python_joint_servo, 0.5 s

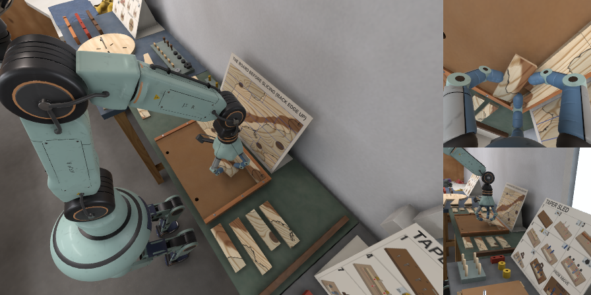R joints 5 1 115 -6 54 -19, 374 -56 52, -2 -10 -99, 95 30 -5, 42, tips 0 -32 133, 23 15 132, -23 15 132. Torso joints 139. Base. Camera 208 -352 693, 23 49 -84, 90 -44 0
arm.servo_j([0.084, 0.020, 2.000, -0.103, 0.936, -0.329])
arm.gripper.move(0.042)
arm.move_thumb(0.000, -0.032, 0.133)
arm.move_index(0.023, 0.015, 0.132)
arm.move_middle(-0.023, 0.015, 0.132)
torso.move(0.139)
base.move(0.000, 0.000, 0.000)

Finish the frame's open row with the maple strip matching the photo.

arm.servo_j([0.217, 0.146, 1.876, -0.085, 0.938, -0.302])
arm.gripper.move(0.028)
arm.move_thumb(0.000, -0.026, 0.131)
arm.move_index(0.021, 0.011, 0.131)
arm.move_middle(-0.022, 0.010, 0.130)
